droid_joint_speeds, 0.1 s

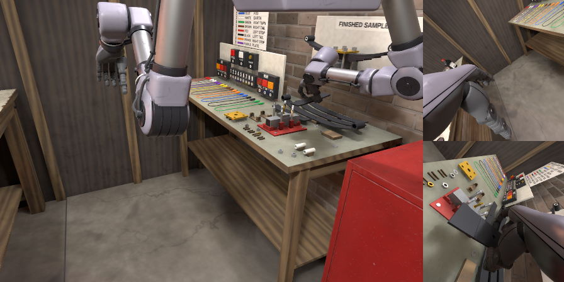R joints -24 22 115 -14 -59 19, 352 -442 1016, -3 -39 -92, 99 -13 2, 24, tips 15 20 109, 23 73 109, 5 45 63, -12 43 56, -28 40 51. L joints 1 9 129 7 -93 6, 439 298 1143, 0 0 -100, -100 0 0, 96, tips 15 12 123, 26 -105 124, 5 -106 125, -16 -106 122, -40 -102 103. Torso joints 758. Base. Camera -473 443 1353, 81 -41 -41, -45 -89 -1

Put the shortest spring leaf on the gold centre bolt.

[0.54, -0.52, -0.38, -0.70, -0.55, 0.56, 0.91, 0.000, 0.000, 0.000, 0.000, 0.000, 0.000, 0.000, 0.000, 0.000, 0.000, 0.000, 0.000, 0.000, 0.000, 0.000, 0.00, 0.00, 0.00, 0.00, 0.00, 0.00, 0.00, 0.000, 0.000, 0.000, 0.000, 0.000, 0.000, 0.000, 0.000, 0.000, 0.000, 0.000, 0.000, 0.000, 0.000, 0.000, 0.000, 0.000, 0.000, 0.00]
